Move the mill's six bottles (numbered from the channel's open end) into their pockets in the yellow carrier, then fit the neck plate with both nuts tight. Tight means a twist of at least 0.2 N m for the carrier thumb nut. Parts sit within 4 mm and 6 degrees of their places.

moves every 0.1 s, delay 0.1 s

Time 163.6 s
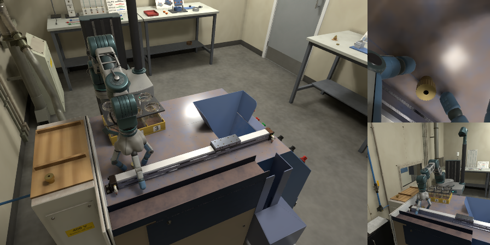C538 R454670402500600500591500541051t500465657i621500640m500534656r378500640e425583464

Rt500503499i493500505r507500506
Rt500502500i493500505m500497500r507500505
Rt500502500i493500505
Rt500502500i493500505m500498500r504500503
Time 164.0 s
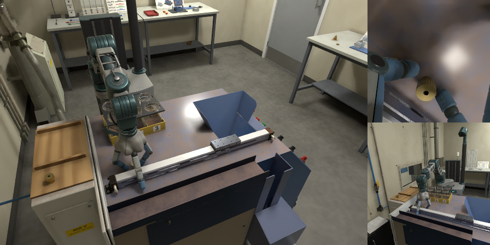C538 R454670402500600500591500541037t500470655i612500648m500526655r388500648e425583464

R500496500t500495502i512500491m500509503r487500489
R500491500i512500491
R501481500
R501471500i506500494
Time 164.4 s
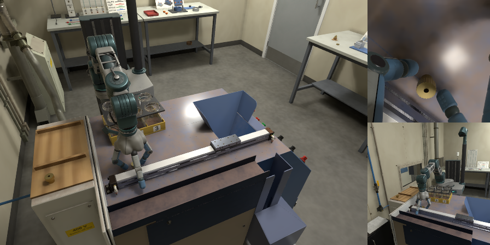C538 R454668402500600500591500541045t500467657i617500644m500531657r380500642e425583465

R502469500i505500496
R501476500
R501486500
hold
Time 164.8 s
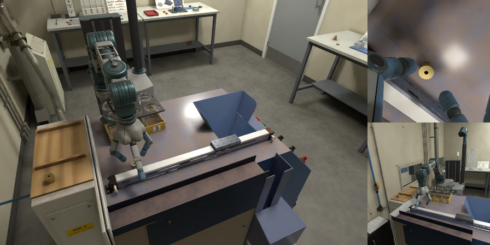C538 R455657402500600500591500541050t500466657i623500639m500534657r376500638e425580467

hold
hold
hold
Rt500499500
Rt500491503i496500503m500509503r504500504
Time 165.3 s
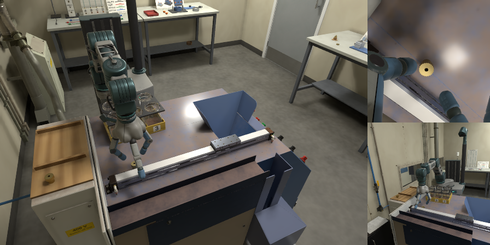C538 R455656402500600500591500541050t500466657i624500638m500534657r376500638e425580467

Rt500473505i487500510m500528505r514500510
Rt500459503i477500516m500546503r524500516
Rt500453497i475500515m500545498r526500515
Rt500468495i481500510m500534495
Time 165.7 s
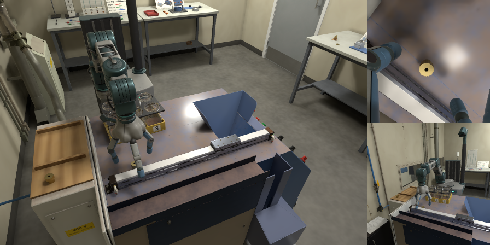C538 R455656402500600500591500541118t500431662i608500650m500568663r393500650e425580467

Rt500484496
hold
hold
R500500500499495500500t500505499i493500500m500495499r507500500
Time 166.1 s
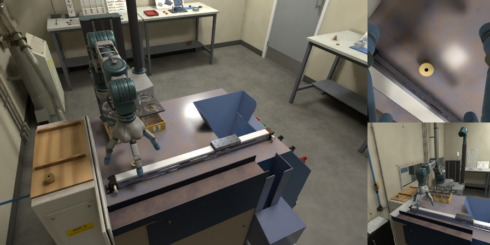C538 R455656402500600500591500541161t500407658i594500657m500593658r406500657e425580467

R500500500498487499500t500512499i488500500m500489499r513500500
R500501501496476499500t500512500i488500500m500489499r513500500
R500501502494466499500t500512500i489500500m500489500r512500500
R499501503493461500500t500513500i489500500m500488500r512500500
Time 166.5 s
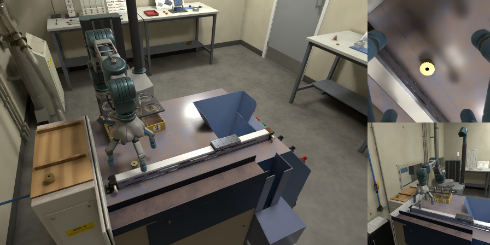C538 R455656402501600496578501563144t500419657i582500658m500582657r419500657e423579468

R499501503493462500500t500512500i489500500m500488500r512500500
R500501501494472500500t500512500i489500500m500489500r512500500
R500501500496483500500t500512500i489500500m500488500r512500500
R500500500498492501500t500512500i489500500m500488500r512500500
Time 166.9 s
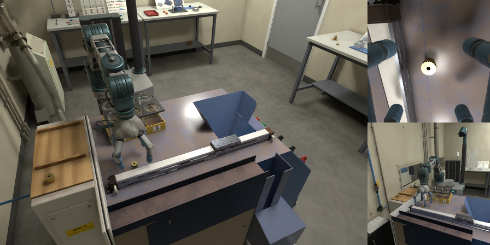C538 R455657402505599488540509591114t500435657i569500658m500568658r433500657e419576472

Rt500512500i489500500m500488500r512500500
R501500501500500500500t500512500i489500500m500488500r512500500
Rt500512500i488500500m500488500r512500500
Rt500512500i488500500m500488500r512500500
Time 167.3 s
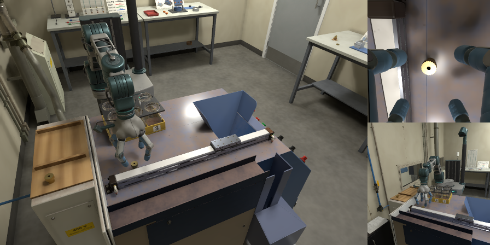C538 R455657403505599487536510593084t500451657i555500658m500554658r447500657e419575473

Rt500512500i488500500m500488500r512500500
Rt500505500i487500500m500487500r512500500
Rt500505500i488500500m500494500r505500500
Ri494500500m500494500r505500500
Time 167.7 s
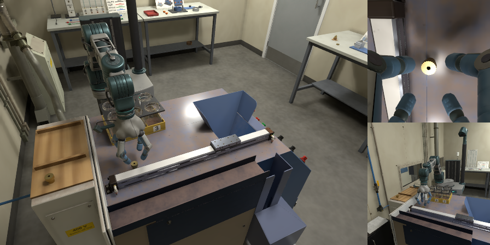C538 R455657403505599487536510593058t500463658i541500658m500539658r461500658e419575473

Rt500502499i498500499m500497499
R499503499t500501500i498500500m500498500r501500500
R499508498t500504500i494500500m500495500r505500500
R499513498i495500500r505500500
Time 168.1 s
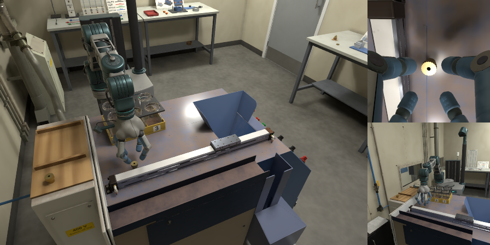C538 R455658402505599487536510593050t500466657i534500658m500535658r465500658e419576472

R499516498t500505500i494500500m500495500r505500500
R500515498t500505500i495500500m500495500r505500500
R500514499t500502500i498500500m500498500r502500500
R500513499t500503499i494500498m500494498r506500498
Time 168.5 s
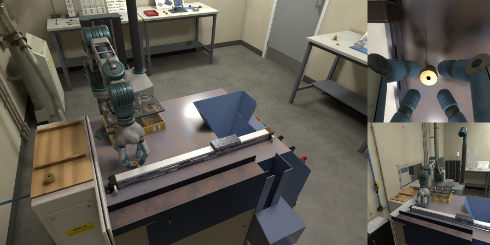C538 R454664401505599488536510593039t500472657i529500658m500530658r470500658e419577471

R500511499t500501500i499500500m500499500r501500500
R500506499t500503499i494500498m500494498r506500498
R500503500t500506497i490500496m500490496r509500496
Rt500499500i500500501m500500501r499500500
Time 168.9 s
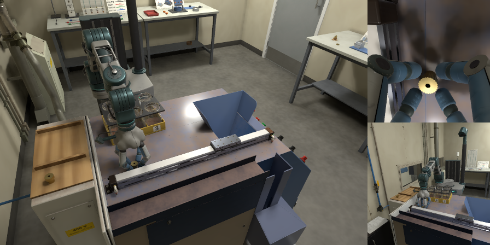C538 R454668401505599488536510593032t500474656i524500656m500525656r475500656e420578470

Rt500501500i498500500m500498500r502500500
Rt500503499i495500498m500495498r505500498
Rt500507498i490500496m500491496r510500497
Rt500506498i491500496m500492496r509500496
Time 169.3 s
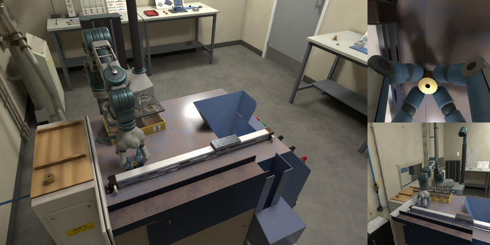C538 R454668401505599487536510593024t500478655i520500655m500520655r479500655e420578470

Rr508500497
hold
hold
R500494501
R500487502
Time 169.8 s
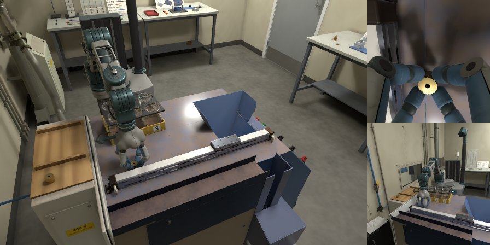C538 R454668401505599487536510593021t500479655i519500655m500519654r480500655e420578470

R500477505500498500500
R500468509500495500500
R500459514500492500500
R499453518500491500500
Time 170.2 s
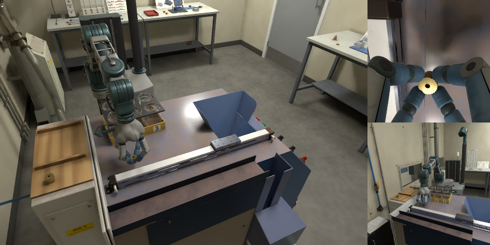C538 R455659403506599487533510594021t500479655i519500655m500519654r480500655e418575473

R500451521500490500500
R500453524501489500500
R500460532501487501500m500494498
R499469540501485501500
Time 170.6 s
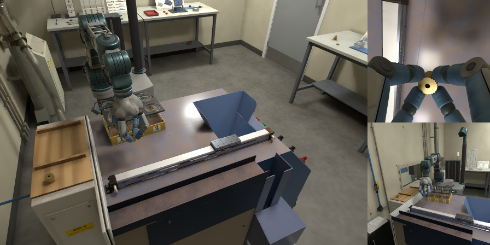C538 R454637414508599488517510598021t500479655i519500655m500519654r480500655e413567485

R499481547502484501500e480489528
R499491551503484501500
R499498553503484502500m500494497
R500501554502484502500
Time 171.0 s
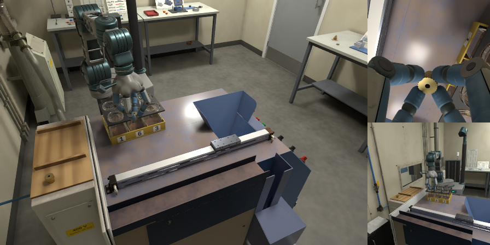C538 R454630431509599491497509600021t500479655i519500655m500519655r479500655e406563495

R500502554502484501500
R499502553502484501500
R499501549502485502500
R500501543502487502500
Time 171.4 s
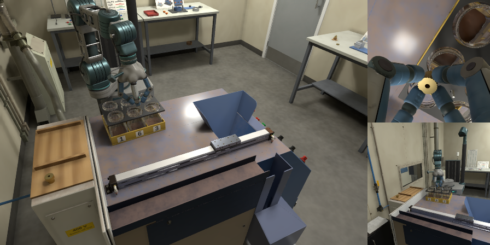C538 R454630453509599494474508596021t500479655i519500655m500519655r479500655e397561508

R500501530502491501500
R499501519501495501500r508500496
R500501509501497500500
R500501503501499500500
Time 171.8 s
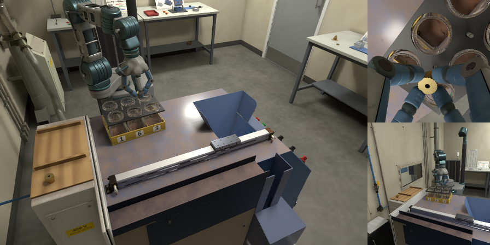C538 R453630467507600496460506592021t500479655i519500655m500519655r479500655e392561513

hold
hold
hold
R500501500
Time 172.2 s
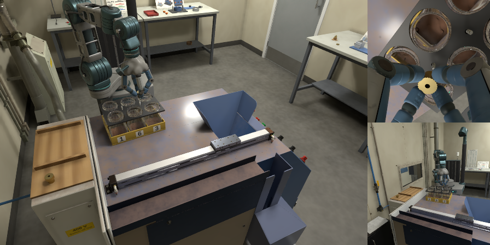C538 R453631468507600497460506591021t500479655i519500655m500519655r480500655e391561513

R499503500
R499505500
R498505500
R498505501
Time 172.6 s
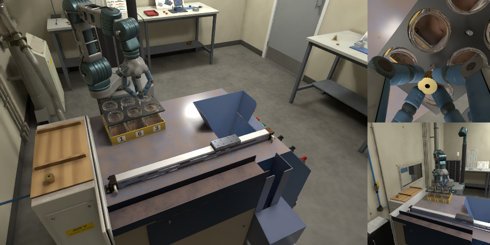C538 R453632468507600497460505591021t500479655i519500655m500519655r480500655e391561513

R498505501
R498505500
R499505500
R499505500
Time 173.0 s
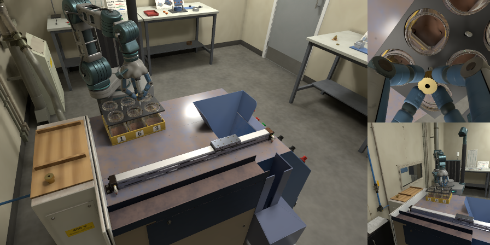C538 R452634468507600497460505591021t500479655i519500655m500519655r480500655e391561514

R500505500
R500505500
R500505500
R500504500500500501500
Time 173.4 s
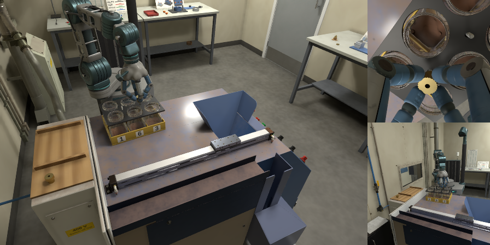C538 R452637468507600497460505591021t500479655i519500655m500519655r480500655e391561513

R500503500501500503500i493501497r508501496
R501503500501500503500i493501497r508501496
R501504500501500503500i493501497
R500503500501500504500i493501497
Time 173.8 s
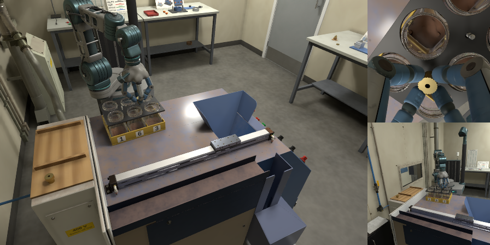C538 R452638468504600498459503591021t500479655i519500655m500519655r480500655e393561512

R500503500501500504500i493501497
R500505500
R500505500
R500505500i492501496r507501497
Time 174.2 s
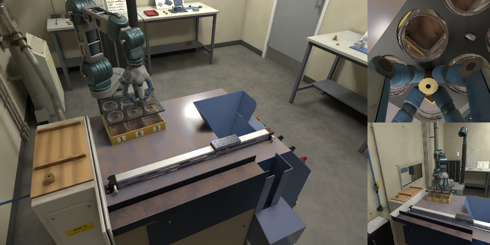C538 R452640468500600499459501591021t500479655i520500655m500519655r480500654e396561511

R500507500i492501496r507501497
R500499500i492501496r507501497
Ri493501497
hold
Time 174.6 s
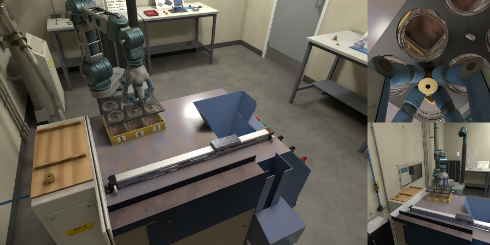C538 R452640468500600499459500591021t500479655i519500655m500519655r480500654e396561511

Ri492501497r507501497
Ri492501496r507501497
Ri492501496r507501497
R500500500500507500500i492501496r507501497
R501500500501529500500i492501496r507501497
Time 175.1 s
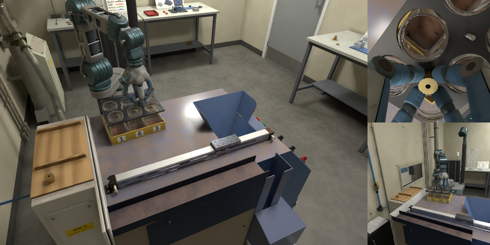C538 R452640468500600499460500592021t500479655i519500655m500519655r480500654e396561511

R501500500500549500500i492501497r507501497
R501500501500557500500i492501496r507501497
R501500501500558500500i492501496r507501497
R501500500500558500500i492501496m501495498r507501497
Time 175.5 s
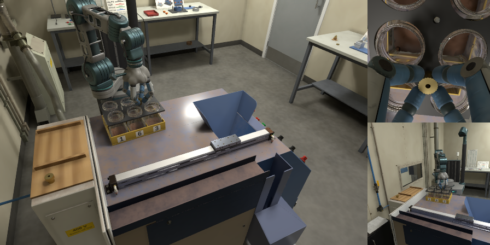C538 R452640468500600500528500596021t500479655i520500655m500519654r480500654e396561512

R501499500500558500500i492501496m501495498r507501497
R501499501500559500500i492501496r507501497
R501500501500559500500i492501496m501495497r507501497
R501500500500558500500
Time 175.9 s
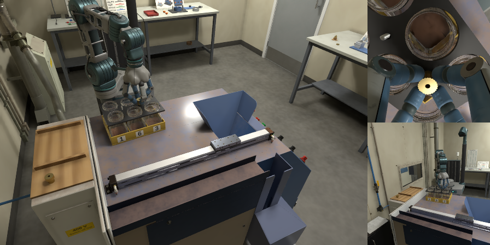C538 R452640468500600500591500541021t500479655i519500655m500519655r480500655e398561513

R501499500500558500500
R501499500500558500500
R501499500500558500500
R501499501500558500500m501495498
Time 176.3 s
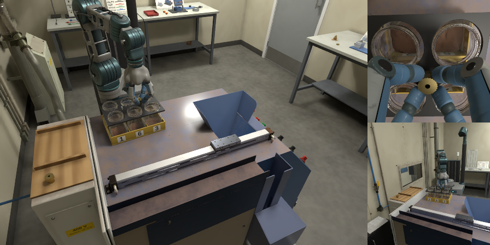C538 R453640468500600500591500458021t500479655i519500655m500519654r480500655e400562516

R501500501500559500500m501495498
R500499501500559500500i493501497m501495498r508501496e505501506
R500499501500558499500i494501497m501495498r509501496
R500500501500558499500i494501497r509501496
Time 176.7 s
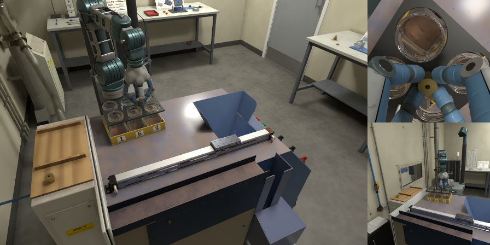C538 R453640468499600500526500403021t500479655i519500655m500520655r479500655e403562518

R501499501500558500500i493501497m501494497r509501496
R501499501500558500500i493501497m501494497r509501496
R500499501500558500500i493501497m501494497r509501496
R500499501500558500500i493501497r509501496
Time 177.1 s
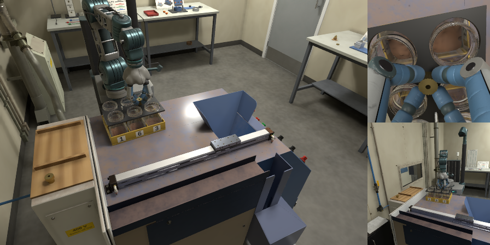C538 R452640468500600500444500417021t500480655i519500655m500520655r479500655e407563522

R501500501500559500500i493501496m501493497r508501496
R501499501500559500500i493501496m501493497r508501496
R501499501500558501500i493501496m501493497r508501496e512500509
R501499501500558501500i492501497m501493497r508501497
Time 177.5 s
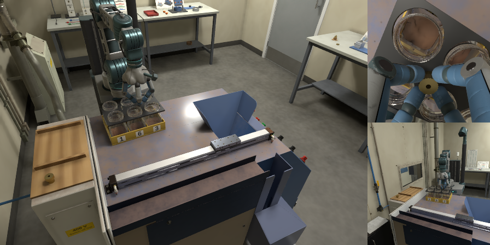C538 R452640468500600500401500489021t500480655i520500655m500520655r480500655e413563527

R501499501499558500500t500502500i495501498m501496499r506501498
R501499501499558500500t500501500i496501499m501497499r504501499
R501499501500551500500t500499500i498502499m501499500r502501499
R501499501500530500500t500498500i499501499m501501500r499501500
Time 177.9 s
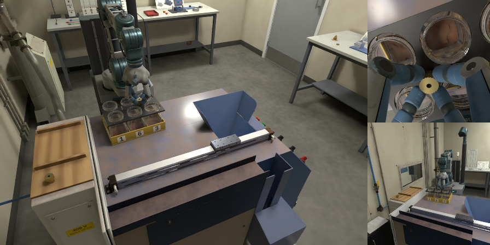C538 R452640468500600500432500573022t500479656i521500656m500520655r480500655e421563532

R500499501500510501500t500498501i500501500m501503501r497501501
R500500500m500501500
hold
R500500500500499500500t500496501i505500501m500505502r495500502
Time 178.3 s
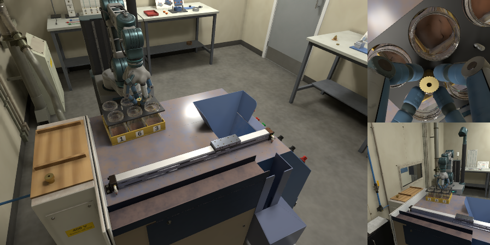C538 R452640468499600500439499579026t500477656i522500656m500522656r478500655e422563532

R500500500500482500500i506500501
R500500500500458500500e485500493
R500500500500444499500i502500501
R500500500501441499500
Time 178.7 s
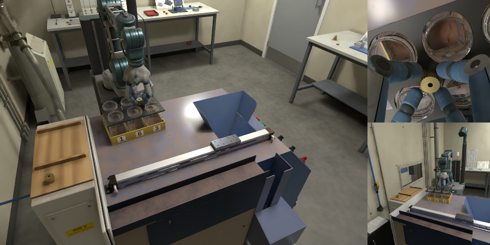C538 R453640468499600500413500549033t500474657i527500657m500526658r474500657e419563531

R501500500500440500500i499500500
R500501500500440500500
R499501500500440500500
R499500500501440500500
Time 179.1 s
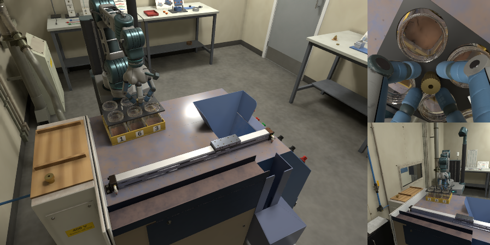C538 R453640468500600500407500463034t500473657i527500658m500527658r474500657e412563527

R500500499501440500500e485499487
R500500499500440500500
R500500500500440500500
R501500500501440500500
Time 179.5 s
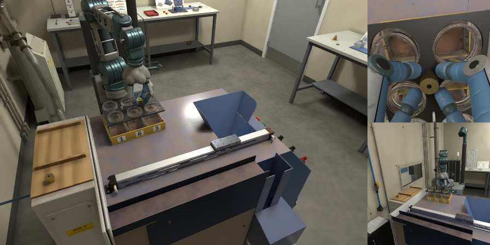C538 R452640468500600499470499405034t500473657i526500657m500526657r474500657e406563522

R500501500501440500500m500501500
R499501500500440500500
R500500500500440500500
R501499500500440500500
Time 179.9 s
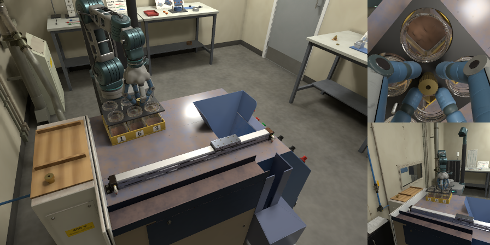C538 R452640468499600500555500417035t500473657i526500657m500527658r474500657e402562518

R500500500501440500500
R500501500501440500500
R500500500500440500500
R500500500500440500500
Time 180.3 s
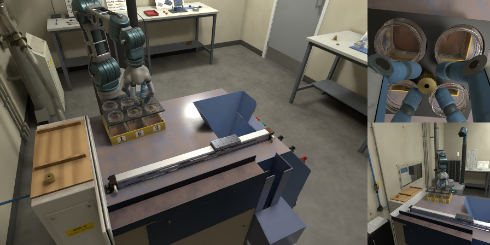C538 R453640468500600500600500490034t500473657i526500657m500526657r474500657e400562515

R500500500500440500500
R500500500500440500500
R500500500500441500500
R500500500500441500500
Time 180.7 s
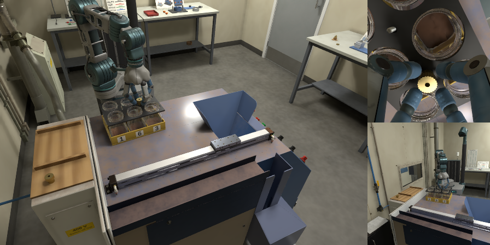C538 R453640468500600500571500571035t500473657i526500657m500527657r474500657e398561513

R500500500500440500500
R500501500500440500500t500502500i498500500m500498500r502500500
R500501500500440500500t500511500i488500500m500489500r511500500
R500501500500440500500t500511500m500489500
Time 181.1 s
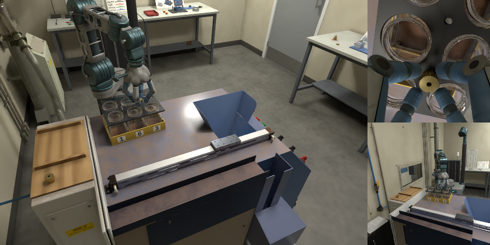C538 R453640468500600500490500600031t500475657i525500657m500525657r475500657e397561511

R500501500500457500500t500501499i497500499m500498499r503500499
R500500500500481500500t500502497i493500495m500496496r504500496
Rt500506496i488500492m500490494r509500494
Rt500505497i490500494m500493496r506500496
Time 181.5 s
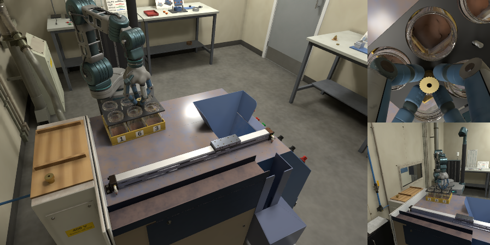C538 R452640468499600500443500583022t500479657i521500657m500520656r481500656e396561510

Rt500503499i492500496m500495498r504500498
R501499500500508500500
R501499500500530500500t500503499
R501499500500550500500t500504498i491500496m500494497r505500498
R500499500500559500500t500505497i489500495m500492496r507500497
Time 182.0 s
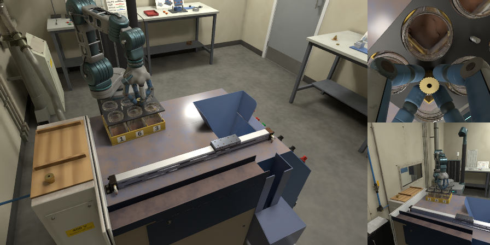C538 R453640468499600500470500595021t500479657i521500657m500519656r481500656e397561511

R500499500500560500500t500506497i488500494m500491495r508500496
R500499501500560500500
R500499501500560500500m500492496
R500499501500560500500e501500502
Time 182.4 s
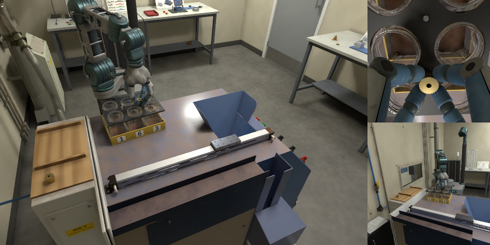C538 R453640468500600500554500584020t500479656i521500656m500519655r481500656e398561513

R500499501500560501500
R500499501500560501500
R500499501500560500500
R500499502500560500500
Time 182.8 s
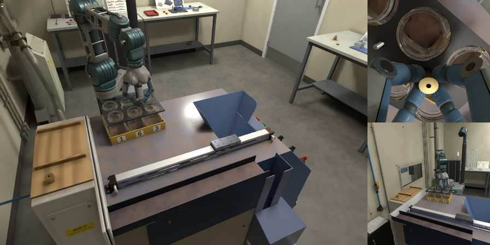C538 R453640468500600500598500522020t500479656i520500656m500519655r481500656e399561513

R501499502500560500500
R501499502500560500500
R501499501500560500500i491499496r510499496
R501499501500560500500
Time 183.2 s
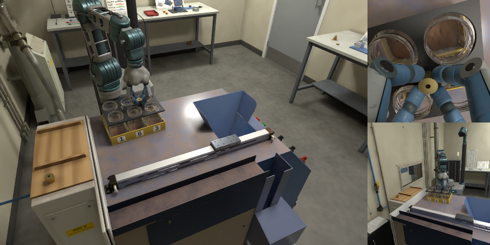C538 R452640468500600500578500438020t500480656i519500656m500519655r480500656e401562516

R501499502500560500500
R501499502500560500500
R501499501500560500500i491499496r511499495e508501507
R501499501500560500500i491499496r510499495
